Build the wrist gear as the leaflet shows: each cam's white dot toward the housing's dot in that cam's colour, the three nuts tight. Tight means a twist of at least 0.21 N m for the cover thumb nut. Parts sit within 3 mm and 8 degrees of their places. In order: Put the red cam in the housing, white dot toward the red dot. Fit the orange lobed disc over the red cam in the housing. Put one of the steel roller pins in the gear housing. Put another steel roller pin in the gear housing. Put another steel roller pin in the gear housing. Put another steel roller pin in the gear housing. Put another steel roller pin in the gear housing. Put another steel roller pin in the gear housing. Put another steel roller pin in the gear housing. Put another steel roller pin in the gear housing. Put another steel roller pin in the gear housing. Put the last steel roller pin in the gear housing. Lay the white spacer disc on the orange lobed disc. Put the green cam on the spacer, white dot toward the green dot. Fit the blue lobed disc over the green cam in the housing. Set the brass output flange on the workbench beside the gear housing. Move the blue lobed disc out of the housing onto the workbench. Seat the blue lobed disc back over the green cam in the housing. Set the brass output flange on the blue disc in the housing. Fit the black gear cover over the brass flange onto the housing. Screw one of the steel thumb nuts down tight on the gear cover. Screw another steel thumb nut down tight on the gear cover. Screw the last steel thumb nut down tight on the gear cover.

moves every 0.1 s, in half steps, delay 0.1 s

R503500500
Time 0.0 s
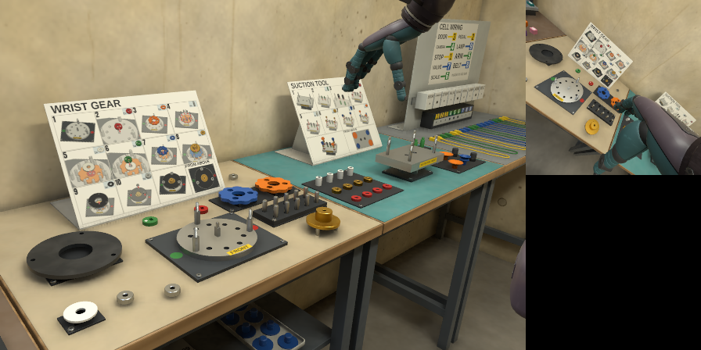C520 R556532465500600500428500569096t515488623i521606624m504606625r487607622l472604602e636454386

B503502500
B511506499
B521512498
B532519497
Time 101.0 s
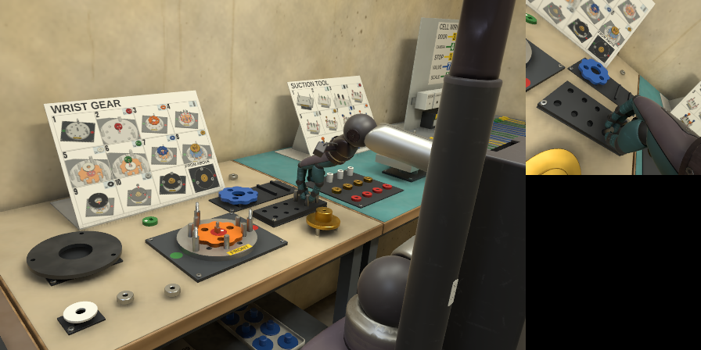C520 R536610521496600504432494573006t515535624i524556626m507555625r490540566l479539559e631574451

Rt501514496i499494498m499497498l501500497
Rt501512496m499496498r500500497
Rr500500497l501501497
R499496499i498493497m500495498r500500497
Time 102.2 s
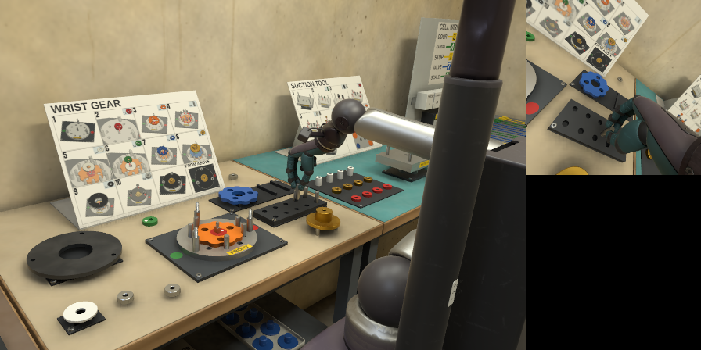C520 R526601514496600505439494579002t515538624i524556625m506554624r491541557l479541552e625563451

R392498421500520500500
R392498421500520500500
R392498421501520501500m500496498r500502499
R395498421501520501500e391420492
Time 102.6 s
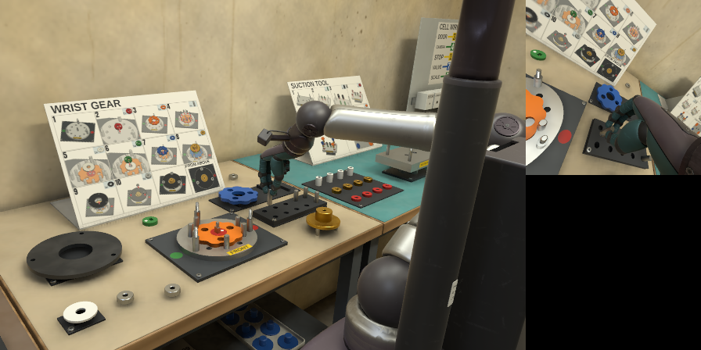C520 R508600501497600505448494585002t515538624i524556625m506554625r490542556l478542551e611548451

R403500427500518500500
R413502434500516500500
R431510450500514500500
R451518464
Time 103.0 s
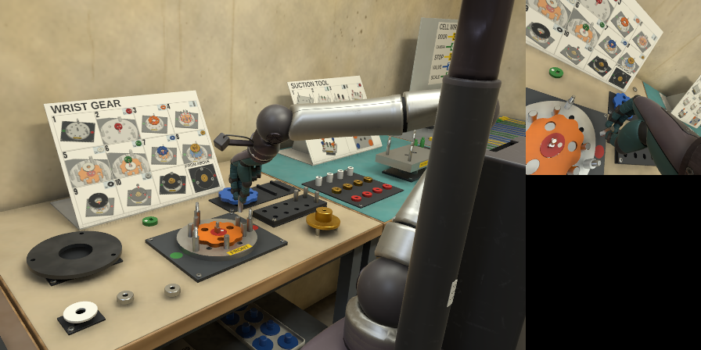C520 R492600489498600505458494590002t515538624i524556625m506554625r490543556l478542551e593535449

R475516480499506501500
R490510490
hold
hold
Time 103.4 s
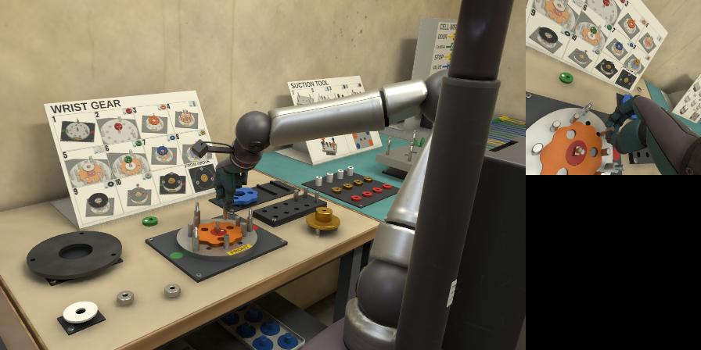C520 R485603485498600505462494592002t515538624i524556625m506554625r490543556l478542551e585531447

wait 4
R503500500
hold
Rt500509497
hold
hold
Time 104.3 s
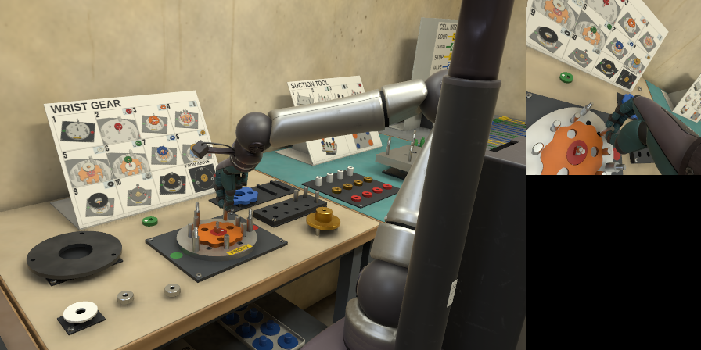C520 R485603485498600505462495592002t515537624i524556625m506554625r490543556l478542551e585531447

R501498499503500500500
R500500497506500500500
R497502497507500499500
R497508497
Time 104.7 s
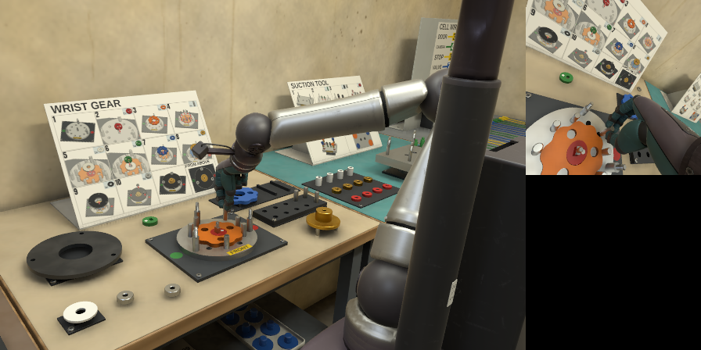C520 R485603485498600507462493592002t515537624i524556625m506554625r490543556l478542551e585530447

R499510499503500500500
R501512499
R501512499
R501514499
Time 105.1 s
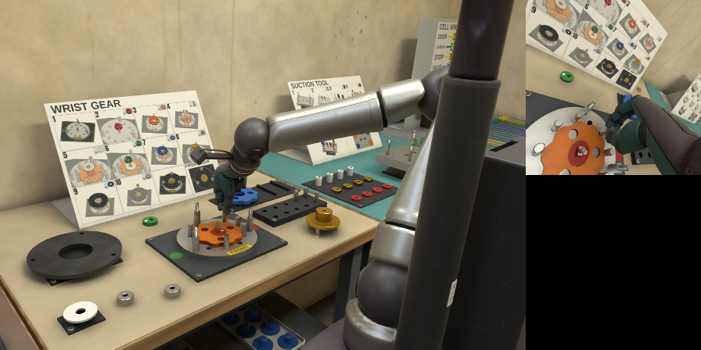C520 R485605485498600508462492592002t515537624i524556625m506554625r490543556l478542551e583530446

R501514499
R501512499
R501512499
R501512499e496502507
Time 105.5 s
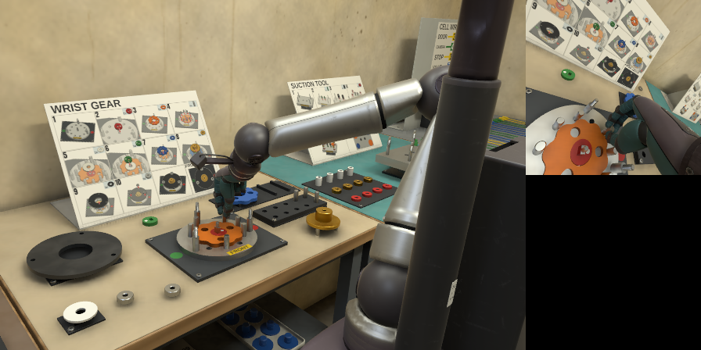C520 R485608484498600508462492592002t515537624i524556625m506554625r490543556l478542551e582529446

R501510499
R501506499
hold
hold
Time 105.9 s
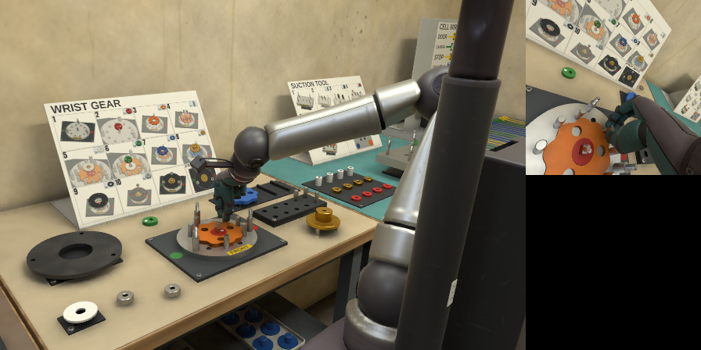C520 R485609484498600508462492592002t515537624i524556625m506554625r490543556l478542551e582529447

hold
Rt500505499i500497499m500498499
Rt500499500i500500501m500499500
Rt500498500i500502500m500502500
Rt500496500i500504500m500504500
Ri500504499m500505500
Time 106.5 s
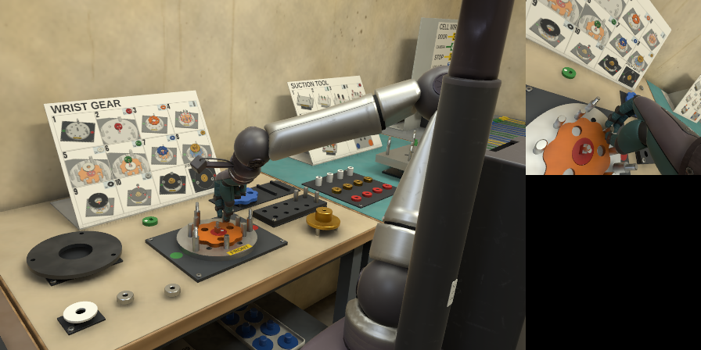C520 R485609484498600508462492592005t515536624i524557626m506554625r490543556l478542551e582530447

hold
Ri500502500m500504500r500498504l500499503
Rt500499500i500502500r500499503
Rr500498507l501498506
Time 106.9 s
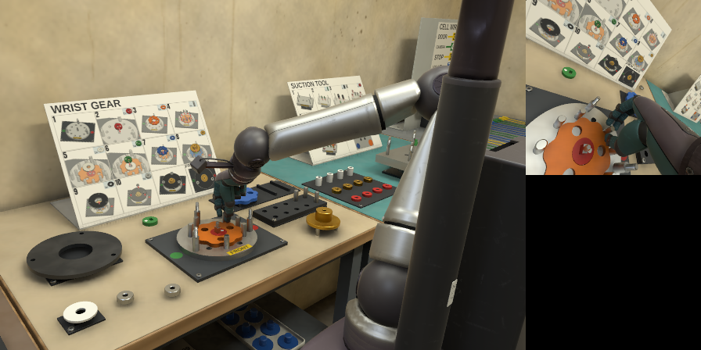C520 R485609484498600508462492592012t515533624i524561625m506560625r490543556l478542551e582530447

Rr500500504l500499503
R501488499r500500504l500500503
R503474500t500499500m500501500r500500502l500500502
R511458509500502500500r500500502
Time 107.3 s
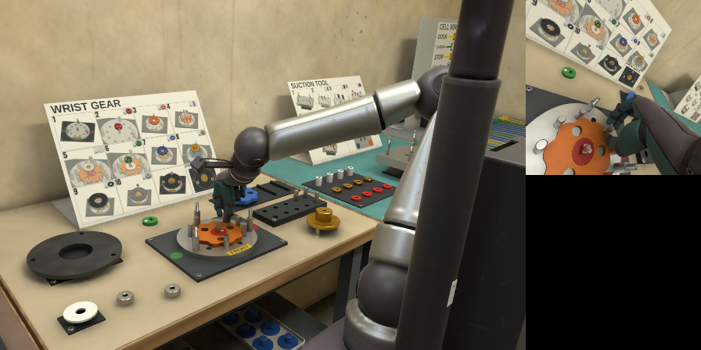C520 R485609484498600508462492592015t515532624i524562625m506562625r490541563l478540556e582530447

R527450524
R548456546500504500500r500500502l501500501
R569472567499504501500r500499501e569532511
R583486581497504500500r500499501e575538513
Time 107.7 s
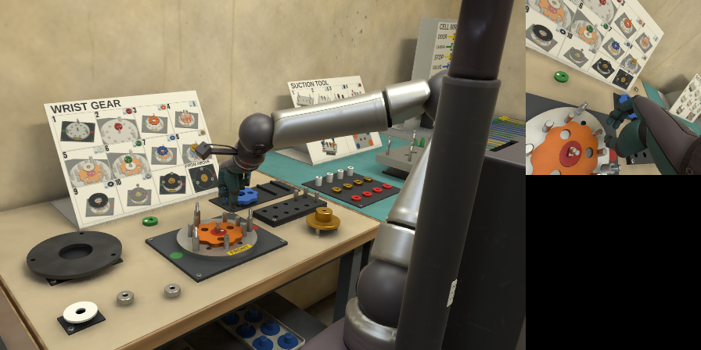C520 R488602488498600508463492592016t514531624i524562625m506562625r490541565l478540558e587531446

R590496588497504500500r500499501l500499501e575542513
R591498587500506500500e569542508
R591500587500506500500
R593500589500506500500
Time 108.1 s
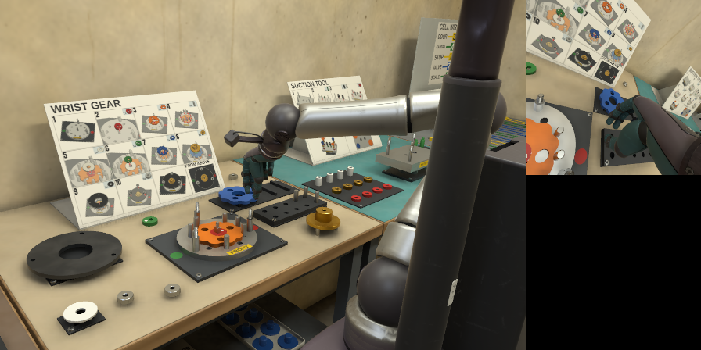C520 R502600502498600507465493593016t515531624i524562625m506562625r490540566l479539559e599537448

R591500590
R590498588500504500500e549538505
R584500583500504500500e544538507
R574506570500504500500e535536510
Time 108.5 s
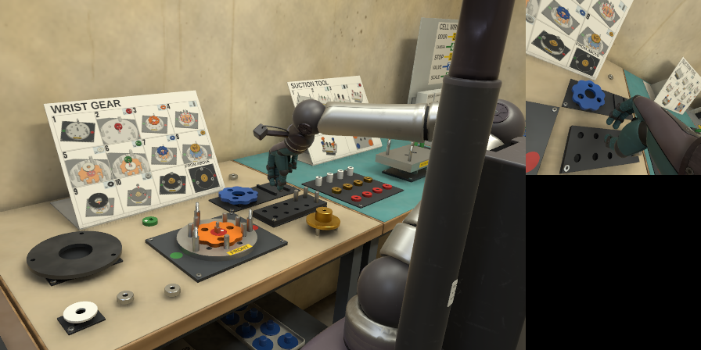C520 R517600517498600507468493594016t515531624i524562625m506562625r490540566l479539560e609544448

R557518556500504500500
R539520537
R521516519500502500500
hold
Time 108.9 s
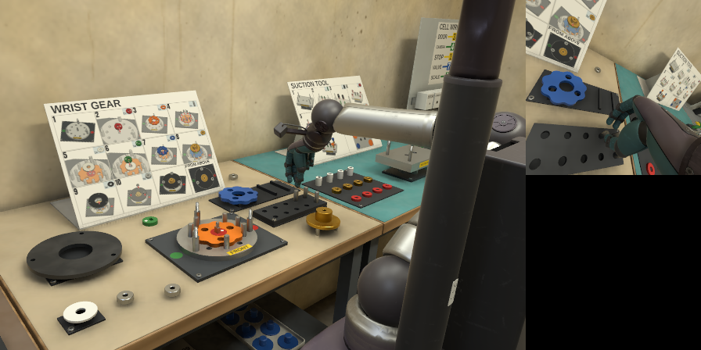C520 R527603527498600506470494595016t515531624i524562625m506562625r490540566l479539560e614549450

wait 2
R499498499
R499500499
R499516499
R500532497
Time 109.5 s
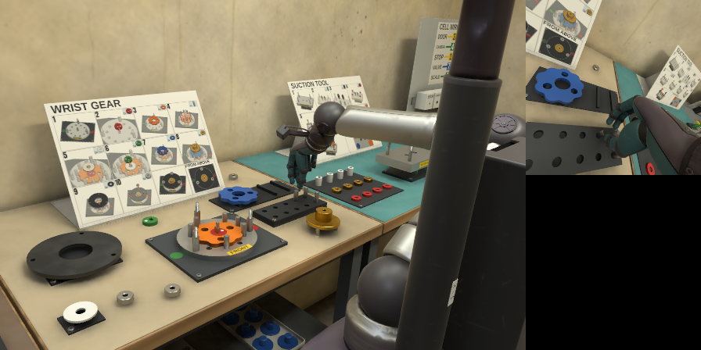C520 R529604528498600506470494595016t515531624i524562625m506562625r490540566l479539560e614549450

R500536497
R500530497
R501518499
hold
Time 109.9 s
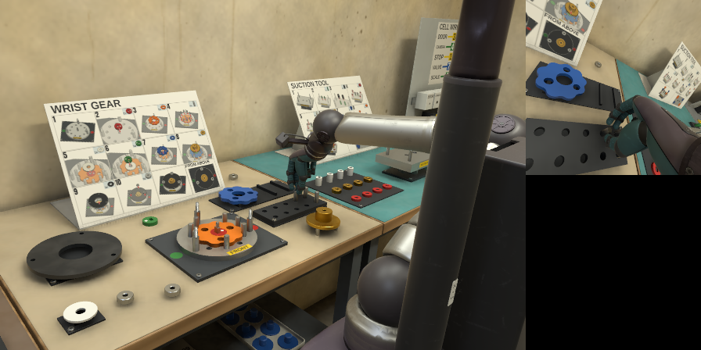C520 R529609528498600506470494595016t515531624i524562625m506562625r490540566l479539560e614550451

hold
hold
hold
Rt500503500i500496500m500496500
hold
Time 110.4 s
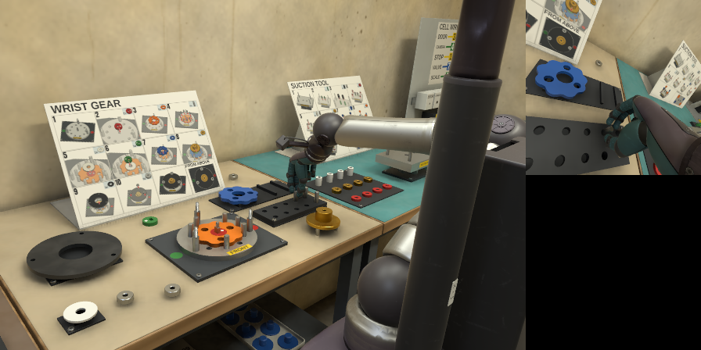C520 R529610528498600506470494595016t515532624i524562625m506562625r490540566l479539560e614550451

Ri500496500
Rt500503500i500496500m500496500
Ri500496500m500496500
Rt500503500i499495500m500496500
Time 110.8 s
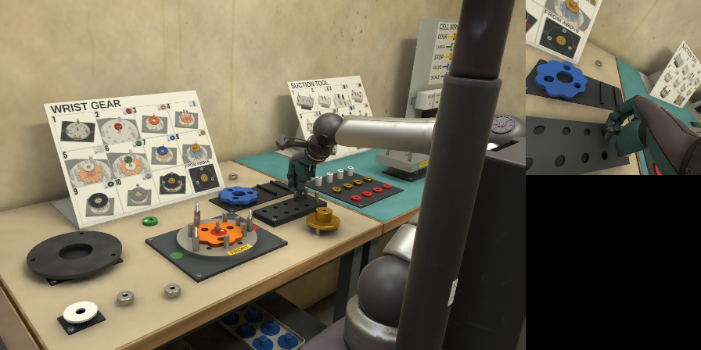C520 R529610528498600506470494595008t515535624i524557625m506557625r490540566l479539560e614550451

Rt500498500i499500500m500496500
Rm500496500
Rt501501500i500498499m500501500
Rt501508498i500495499m500500499r500500499l500500499
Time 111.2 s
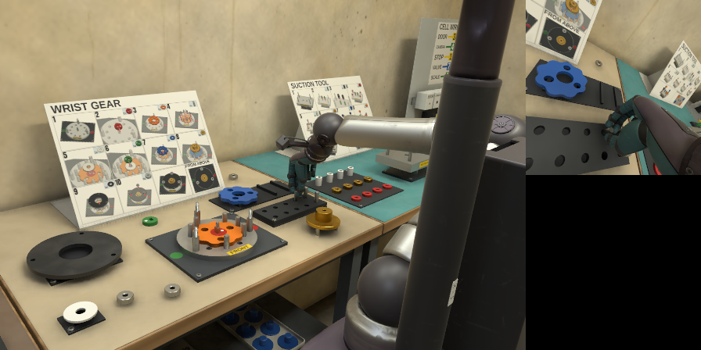C520 R529610528498600506470494595007t514533624i524557626m506553625r490540566l479539560e614550451

Rt501511497i499494498m500498498r500500497l501500497
Rt501506499i499496499m500499500
R499496499i498494498m500498499r500500497
R499478499t502507498r500500497l500500497e500500500
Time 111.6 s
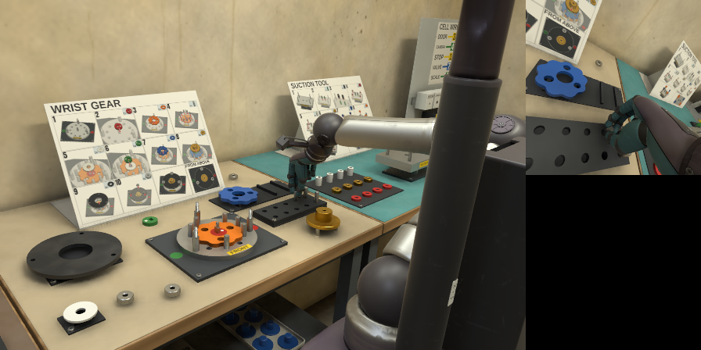C520 R529610528498600506470494595004t514536624i524556626m506553625r490540564l479539557e614550451

R494460494r500500497e496494496
R476446479500504500500t502509497i499493498m500498499r500500497e483480491
R454444459500506500500r500500497l501501498e466464488
R424458434500508500500l501501498e449452491
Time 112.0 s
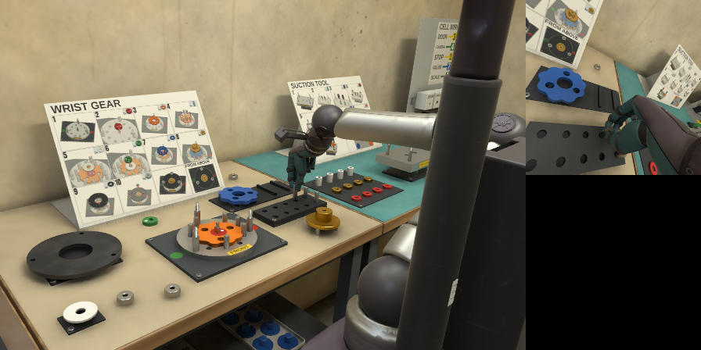C520 R527604527498600506471494596003t514536624i524556626m506553624r490540560l479539554e614549450

R406476419500510500500i498492497r500501498e434444492
R395492410500510500500t502509498r500501498l500501499e422442495
R392498407500510500500m500498499l500501499e414444495
R392498407500510500500t502511497i497492497m500497499r499501498e408448495
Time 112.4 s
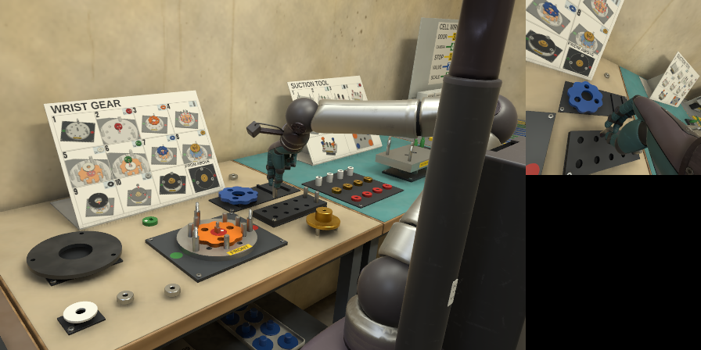C520 R511600514498600506476494597002t514536624i525555626m506553624r491541558l479540552e604540449

R391498406500510500500t503511496i497491497r499501499l500501499e401452493
R391498406500510500500t503512496e397456492
R392498407500508500500i498490496r500502499l500501499e395460491
R400498413500508500500e400468492
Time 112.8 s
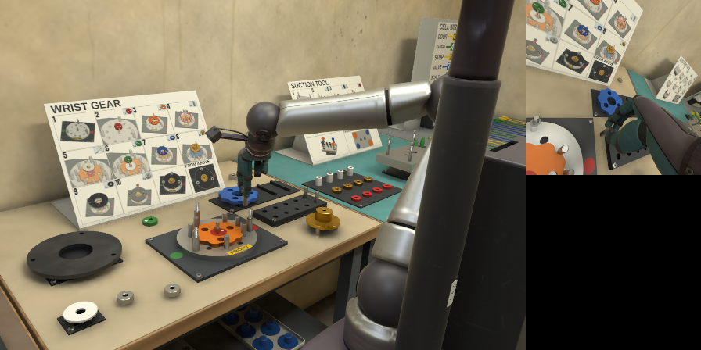C520 R493600498499600506482494598002t514537624i524556626m507552624r490542557l479541551e588532448

R410502420500508500500e407478496
R428510436
R448518453499506501500
R471516473
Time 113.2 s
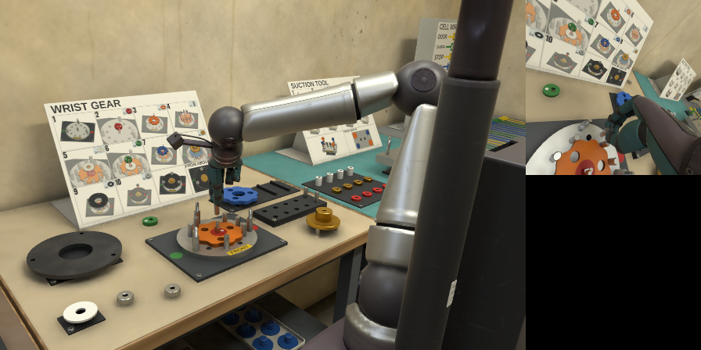C520 R479601486499600506486494599002t514537624i524555626m507552624r490543556l478542551e572528447

hold
R499502496
hold
hold
R503500500503500503500
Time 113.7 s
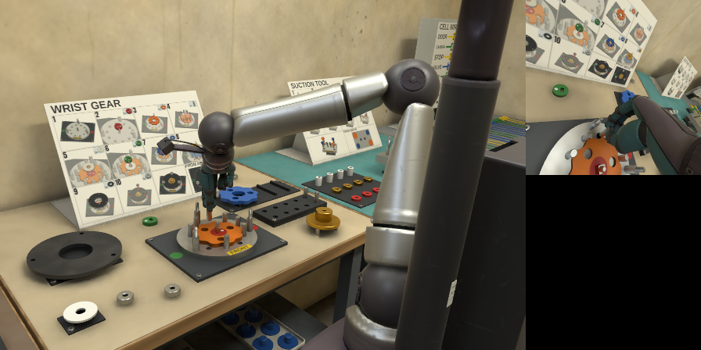C520 R476603484499600506488494599002t514537624i524555626m507552624r490543556l478542551e567528448

R506500500504500510500
R507502499506500511500
R507506499
R504510499
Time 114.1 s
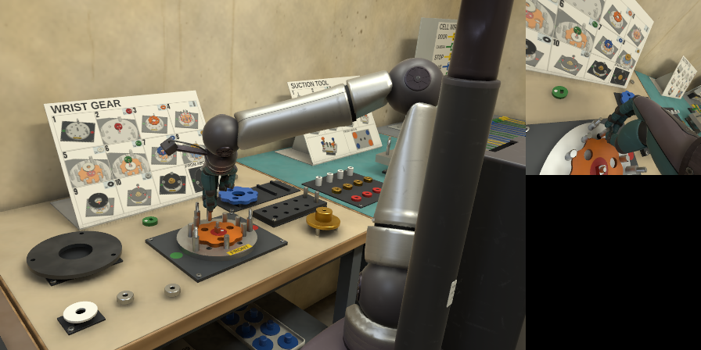C520 R476603484495600508488491599002t514537624i524555626m507552624r490543556l478542551e569527446

R501512499
R501512499
R501512499
R501514499
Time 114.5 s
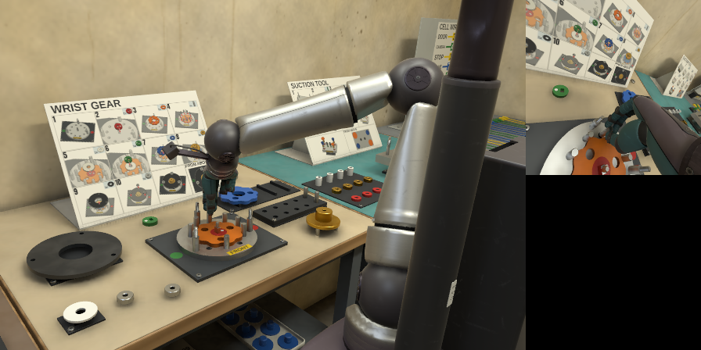C520 R476605484494599508488491599002t514537624i524555626m507552624r490543556l478542551e569527446

R501514499
R501514499t504512497i497489496m499498500
R501512499e500504511
R503510500
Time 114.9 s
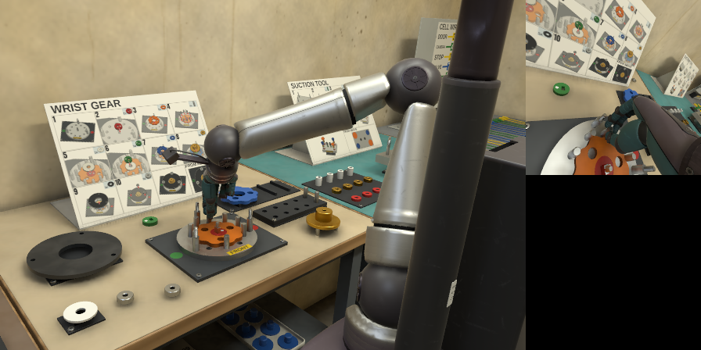C520 R476608484494599508488491599002t514537624i524555626m506552624r490543556l478542551e568527446

R503506500
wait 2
Rt503509497i498491497m500499500
Rt501503499i499497499m500499500
Rt500499500i500501500m500501500
Rt500497500i500503500m500504500
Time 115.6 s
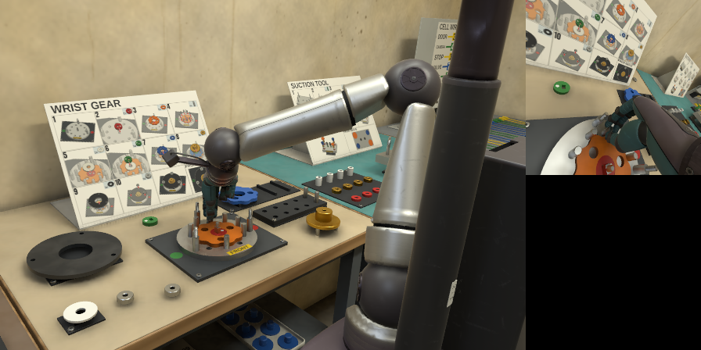C520 R476609483494599508488491599002t515537624i524556626m506551625r490543556l478542551e568528448

Rt500495500i500505500m500506500
Rt501493500i500508499m500511500r500498504l500498504
R501498499t501496500i500505499r500499504l500499503
Rt500499500i500502500m501505501r500498507l501498506
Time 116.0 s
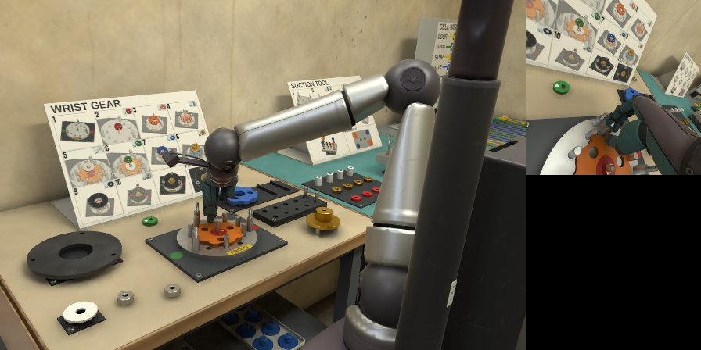C520 R476609484494599508488491599012t514532624i524561626m506557625r490543557l478541551e568528448

Rt500501500i500499500l500499503
Rr500500504
R501494499t500501500r500500502l500500502
R503480500r500500502
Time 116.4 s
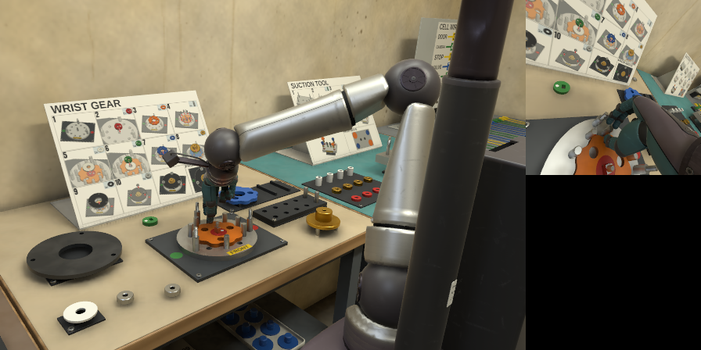C520 R476609484494599508488491599017t515531625i524563626m507562626r490541563l478539556e568528448

R506464503
R524452519r500499501l500500502e534496483
R548452537e554500486
R573466560499500499500r500500501e574508492
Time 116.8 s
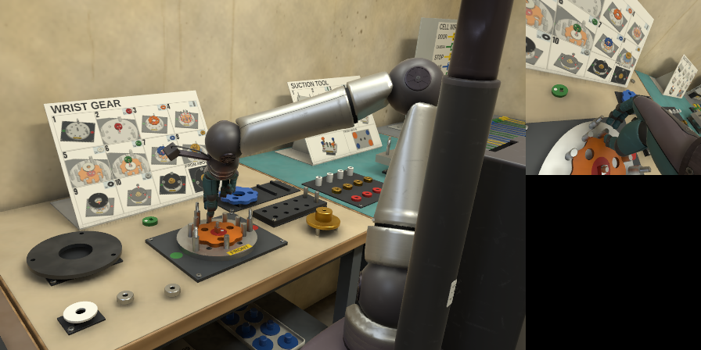C520 R477605484494599508488491599016t515531624i524563626m507562626r490541565l478540558e570527446

R590482574e582516498
R598494583497500497500e585524504
R604498586e585528506
R605498587500498497500e582532506
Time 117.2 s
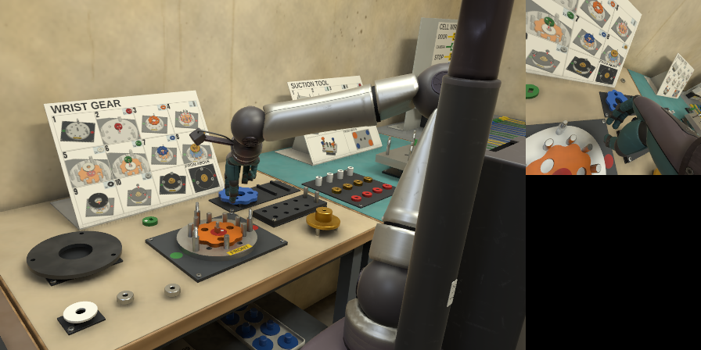C520 R490600495495600507488492599016t515531624i524563626m507562626r490540566l478539560e583529445

R605500587500500497500e578534505
R604500586500500497500e574536503
R602500587500500497500e568538503
R604500586500500497500e562538503
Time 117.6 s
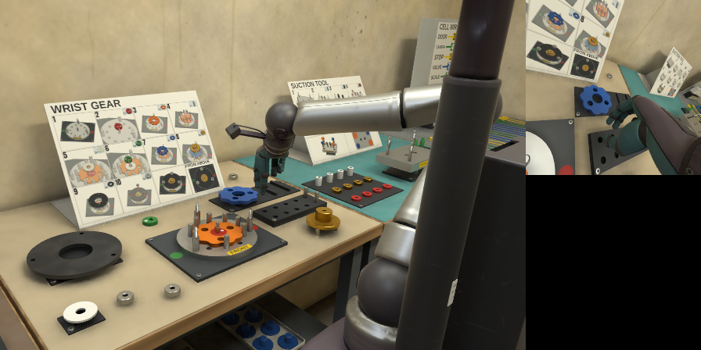C520 R507600510496600507487493599016t515531624i524563626m507562626r490540566l478539560e596534446

R604500586500500497500e558538505
R598498583500500497500e551538506
R593502577500500497500e544536507
R576512563e534532509
